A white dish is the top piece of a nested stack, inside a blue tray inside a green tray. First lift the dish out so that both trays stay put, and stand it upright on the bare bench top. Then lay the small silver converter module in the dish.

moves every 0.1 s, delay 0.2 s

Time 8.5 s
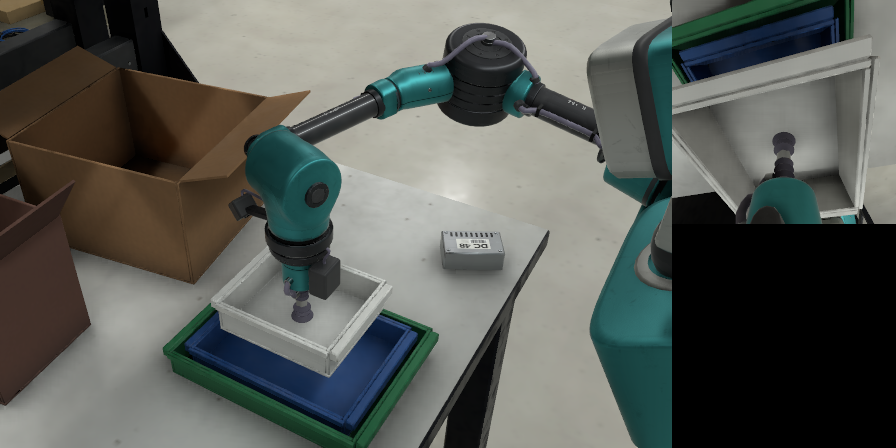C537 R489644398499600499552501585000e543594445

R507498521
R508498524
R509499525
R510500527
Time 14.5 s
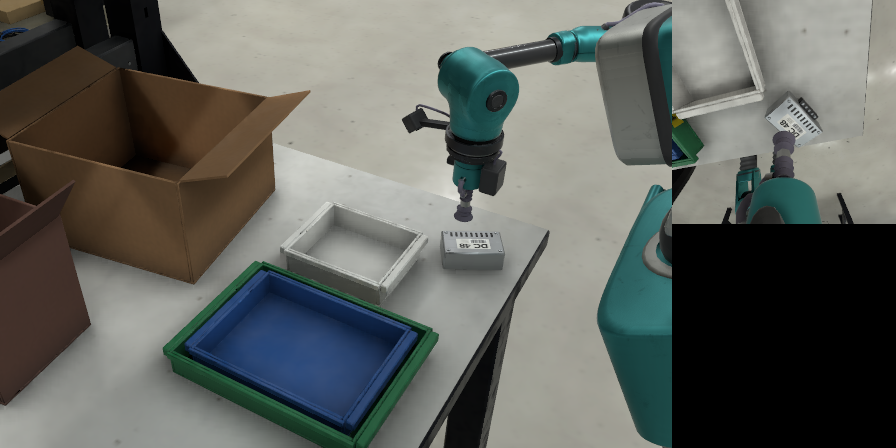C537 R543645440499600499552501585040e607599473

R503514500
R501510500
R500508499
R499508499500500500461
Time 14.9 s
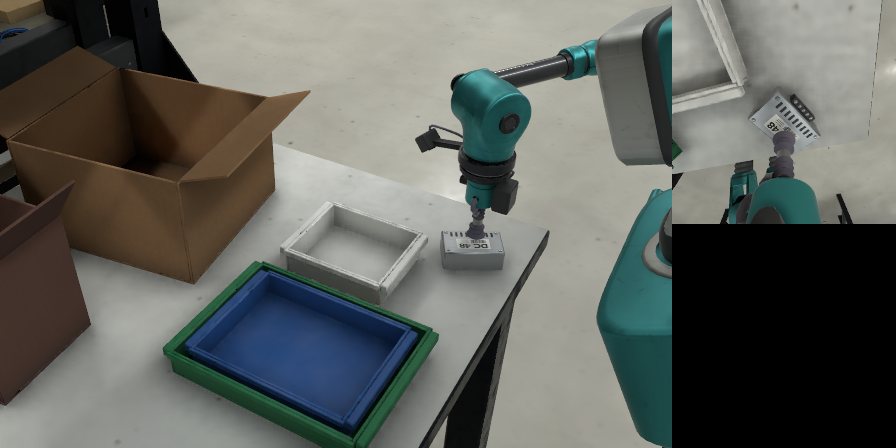C537 R546651440499600499552501585040e609601473

R500507500
R500505500
R499503500
R499504500
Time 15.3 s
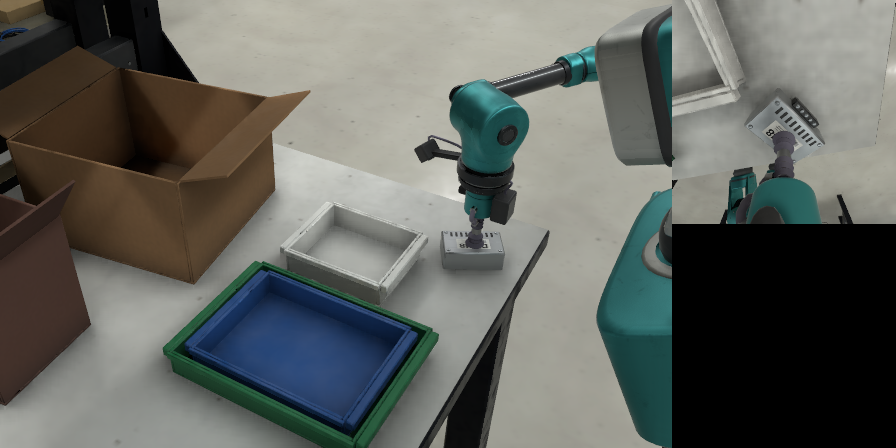C537 R545654439499600499552501585000e608602473

hold
R500504500
hold
hold
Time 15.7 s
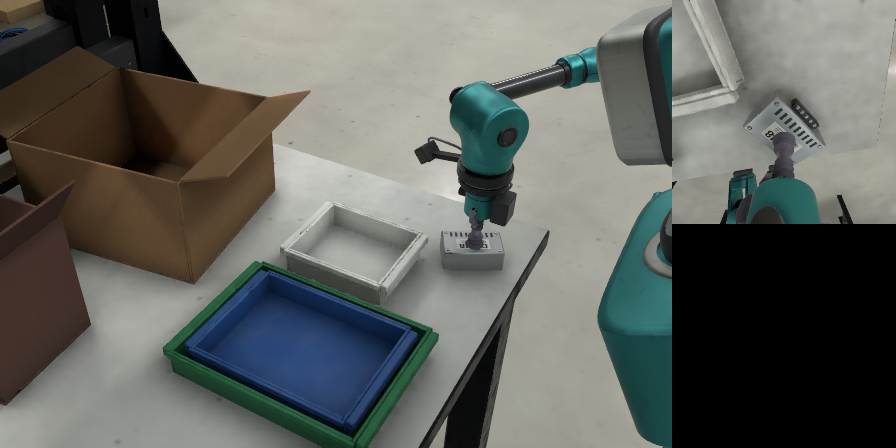C537 R545654439499600499552501585000e608602473

R500503500
R500501500
R500498500
R500495500
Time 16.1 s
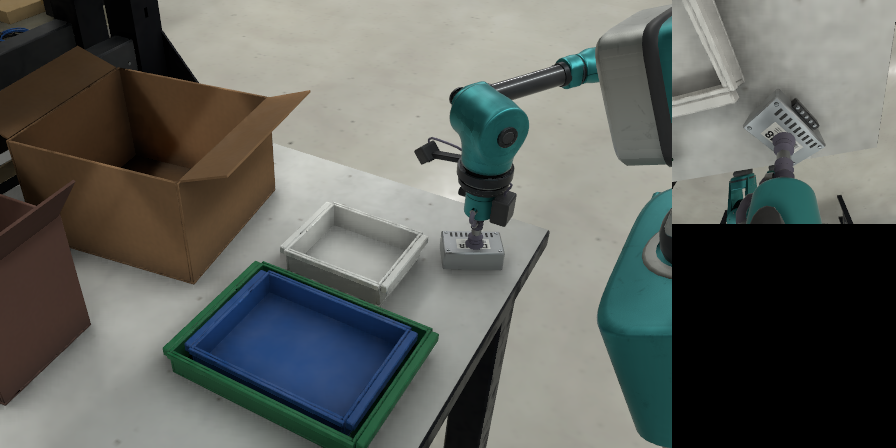C537 R545654439499600499552501585000e608602473

R500491500
R500488499
R500486500
R500486501
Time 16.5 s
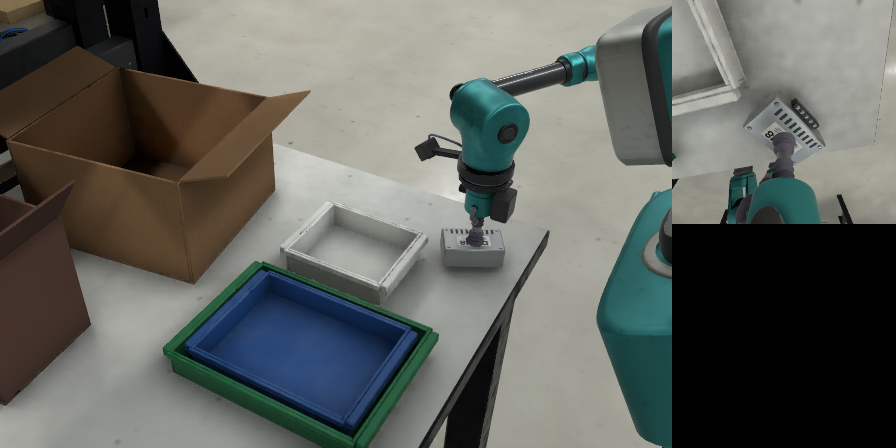C537 R545651439499600499552501585000e609601473

R500485501
R499485500
R499487500
R500488500
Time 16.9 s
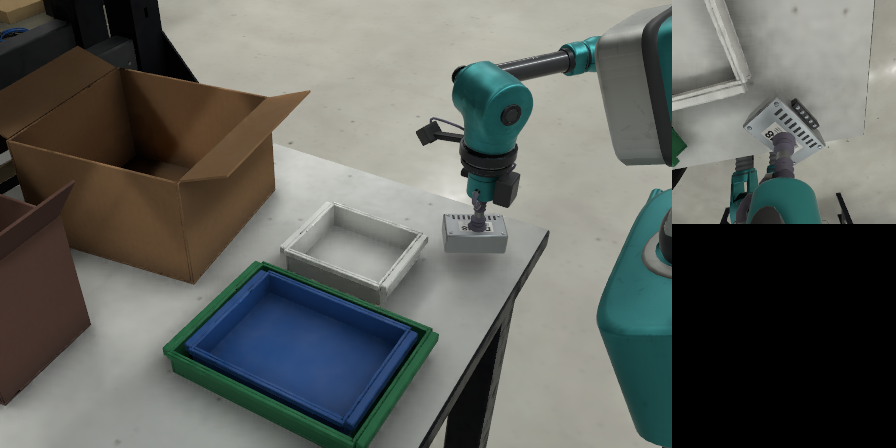C537 R545644440499600499552501585000e609600473

R500491500
R500495500
R500497500
hold
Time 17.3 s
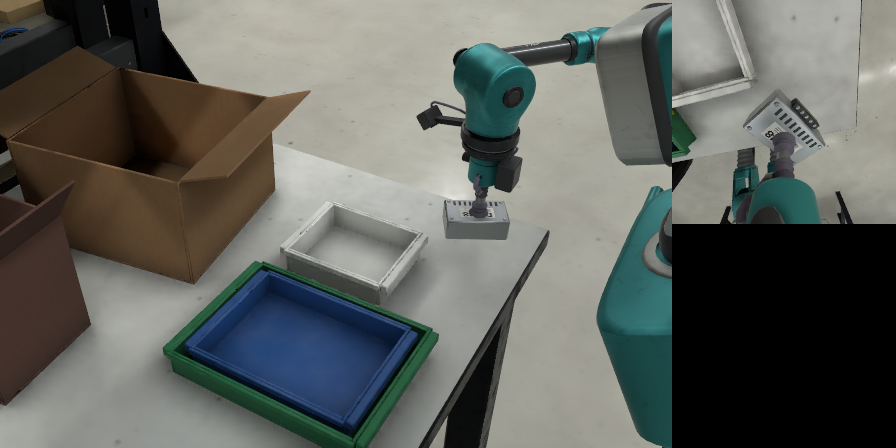C537 R545640440499600499552501585000e609598473

hold
hold
R497498499500501500500
R493495499500503500500
R488495499500504500500
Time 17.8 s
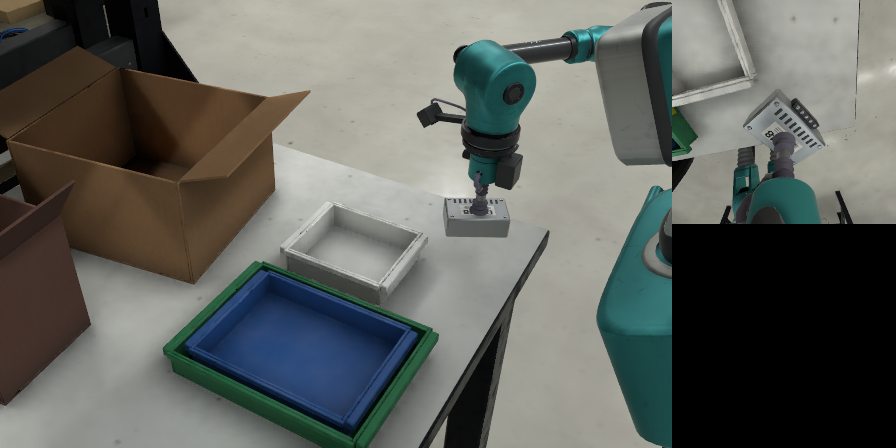C537 R545640439499600499553501585000e608598473

R485496499500505500500
R481496498500507500500
R477497497500508500500
R474498497500509500500e475493497
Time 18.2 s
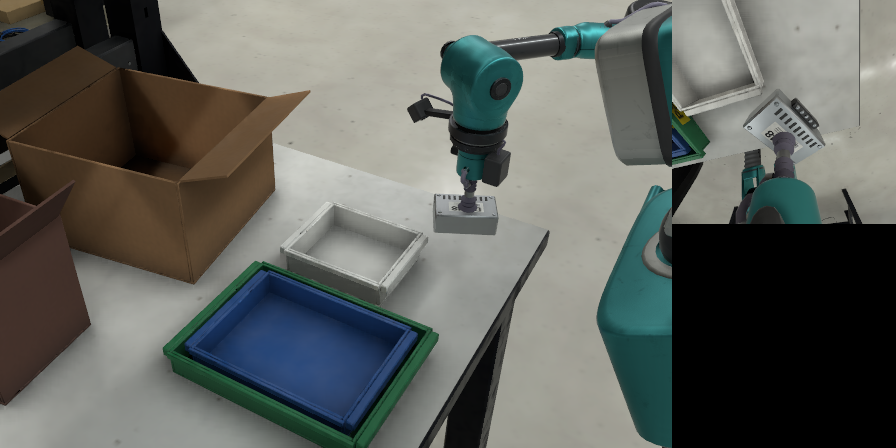C537 R539638439500600499558501581000e601597473

R473498498500510501500
R471500498501511501500
R471502498501511500500
R471501498500510500500
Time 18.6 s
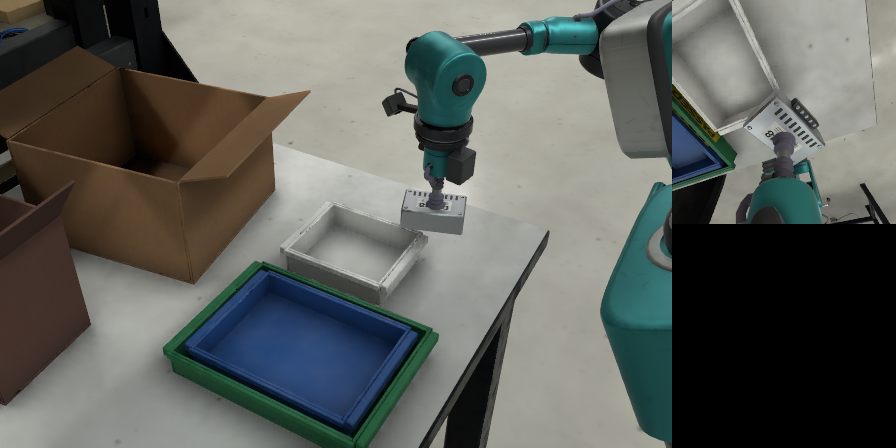C537 R528637439500600499569501572000e589595472

R472501498500510501500
R474502498500509501500
R476504498500508501500
R479506498500508500500
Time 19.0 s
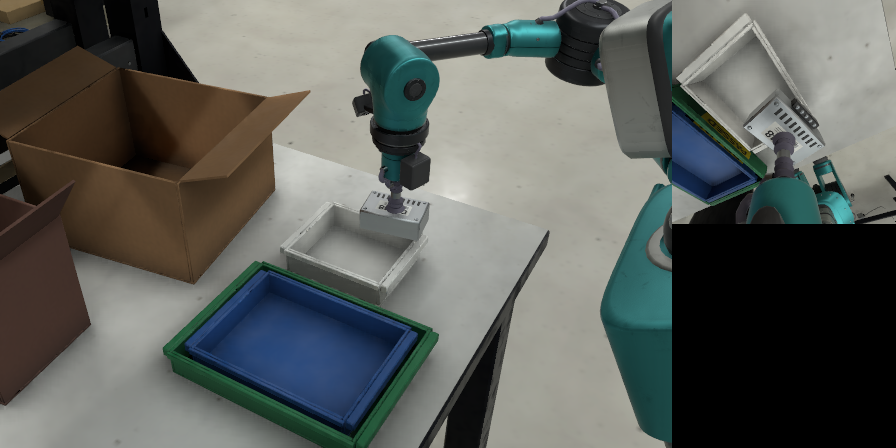C537 R514638439499600499581501559000e578595469

R483506498500506500500e485499494
R488508498500504501500
R492509499500503501500
R495510499500502500500
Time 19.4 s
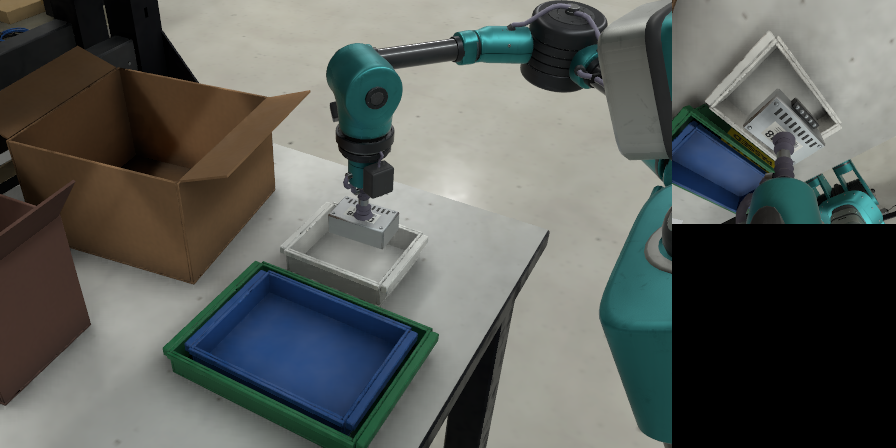C537 R506642438499600499586501551000e571596467

R498514499
R500514500
R501513501
R501511500
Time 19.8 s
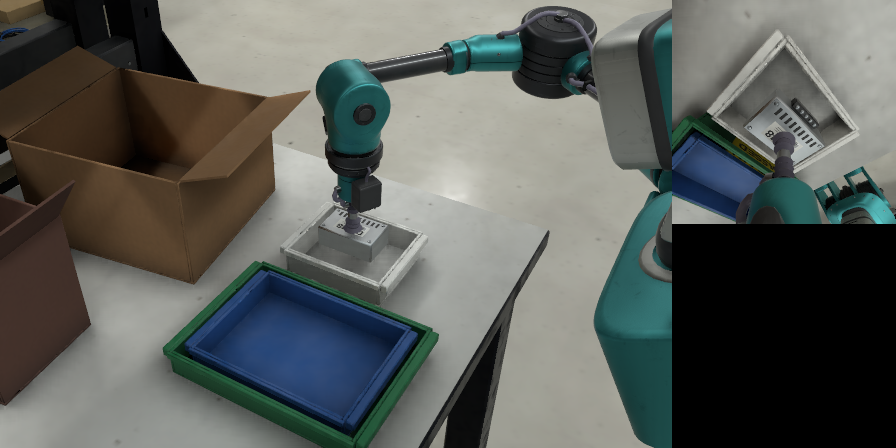C537 R504646438499600499587501549000e570598466

R501509500
R500507500
R500505500
R500503500
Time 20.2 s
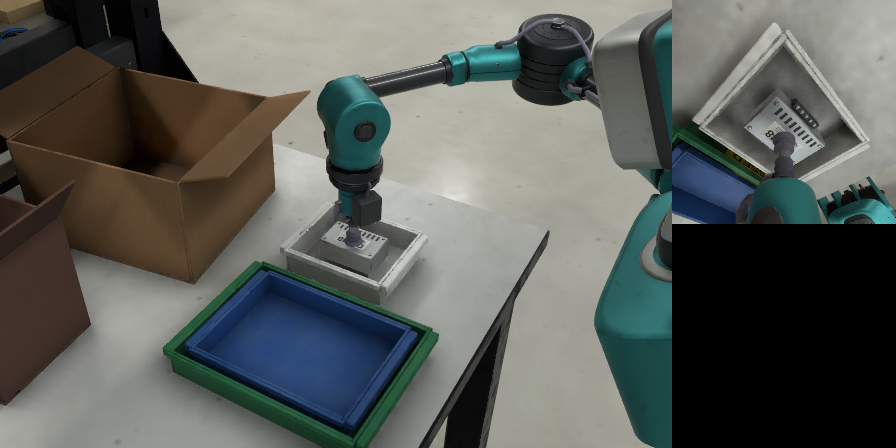C537 R505651438499600499587501549000e570600467

R500502500
hold
R500501500
hold
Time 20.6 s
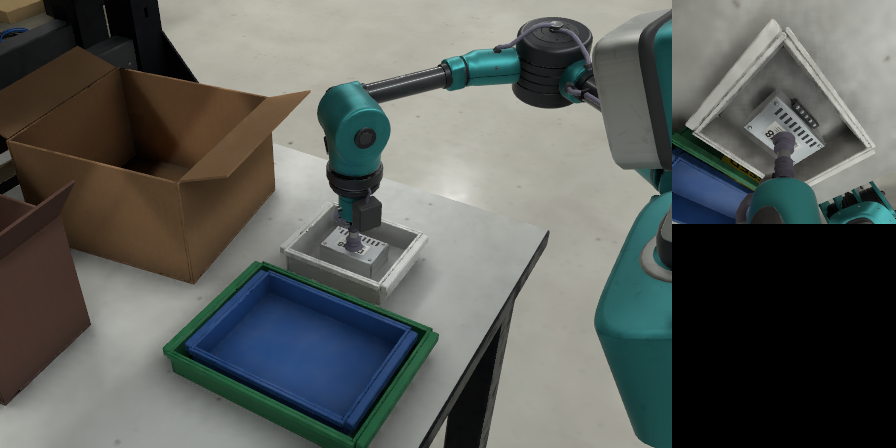C537 R505653438499600499587501549000e570601467

hold
hold
R500501500500500500530
hold
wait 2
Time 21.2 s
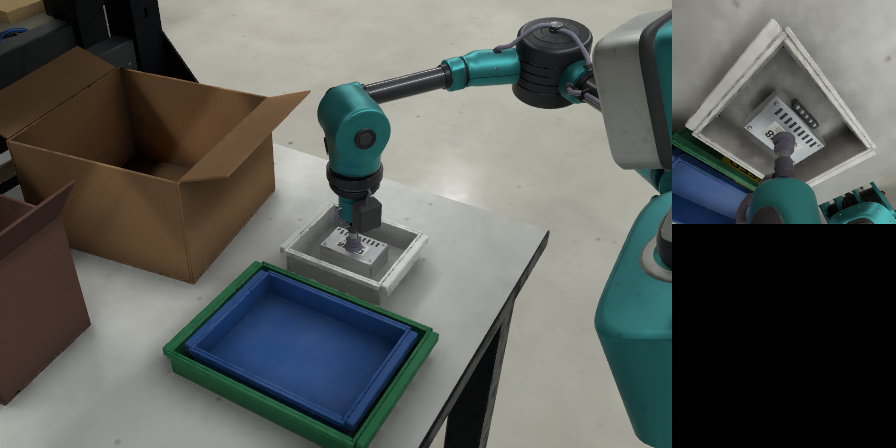C537 R505653438499600499587501549040e570601467

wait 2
R500496500
R501490500
R501483500
R501478499
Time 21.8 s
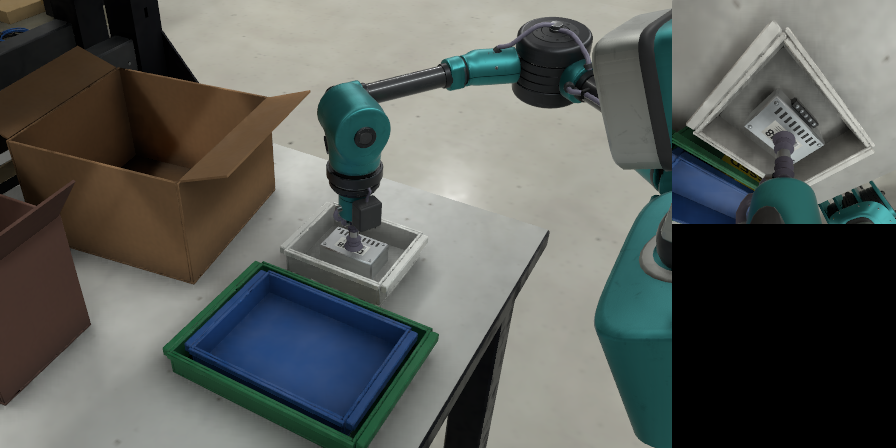C537 R505651438499600499587501549040e570600467

R502475498
R504472497
R506470496e504483499
R507470495
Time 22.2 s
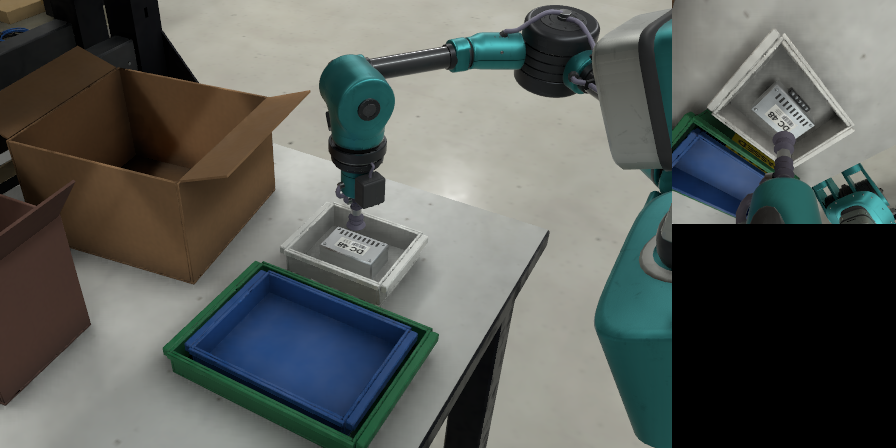C537 R506640437499600499587501549040e571596467

R508471495
R510474496
R510474496
R509479496
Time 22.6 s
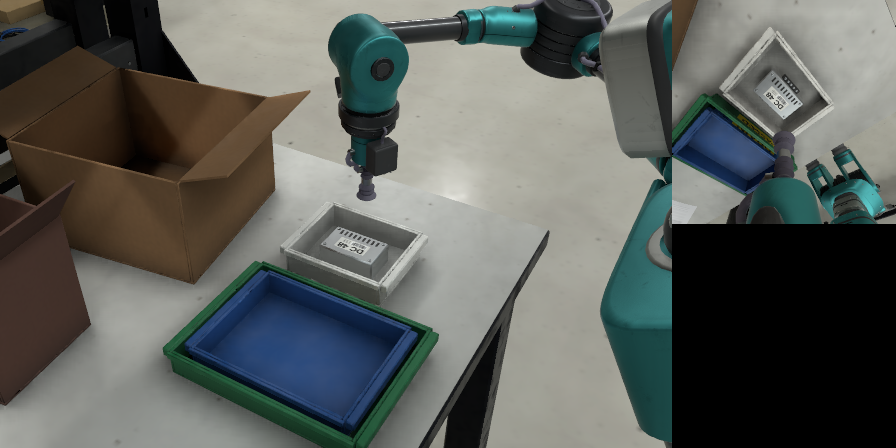C537 R509627435499600499587501549040e573589467

R507483496
R506487497
R503494498
hold
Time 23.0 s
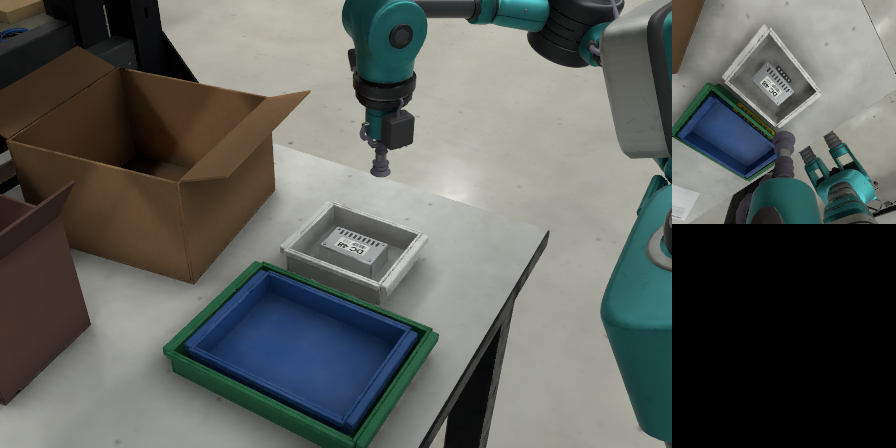C537 R513619433499600499587501549040e575586467

R500500500
hold
hold
hold
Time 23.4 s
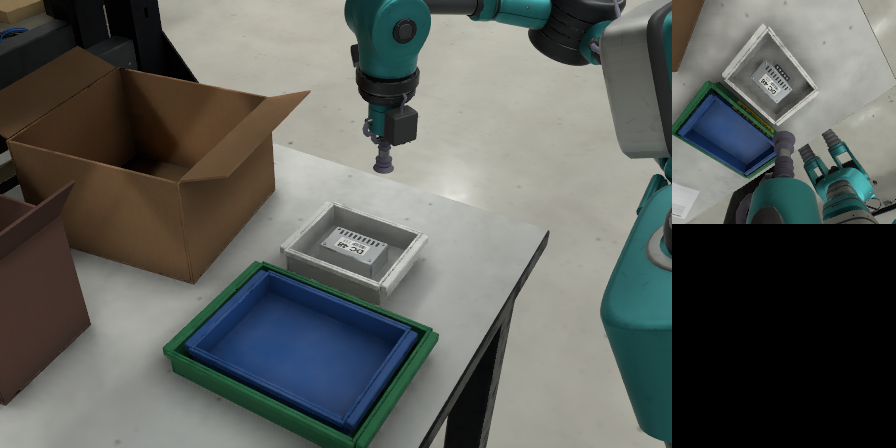C537 R513619433499600499587501549040e575586467

hold
hold
hold
hold
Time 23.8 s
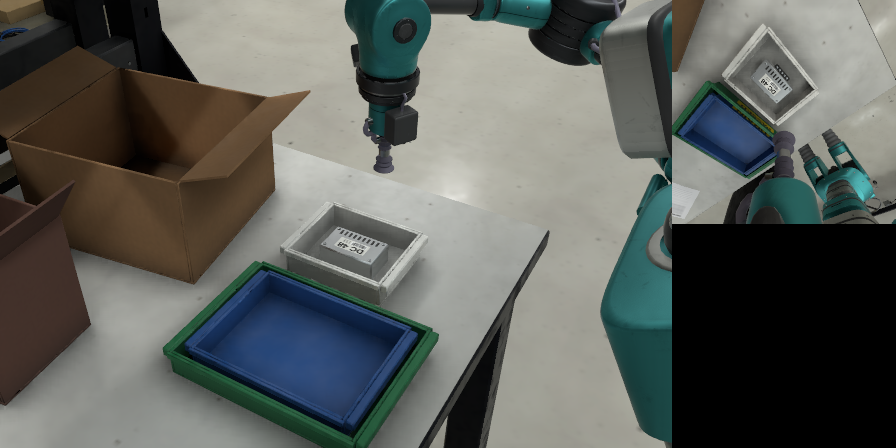C537 R513619433499600499587501549040e575586467

done
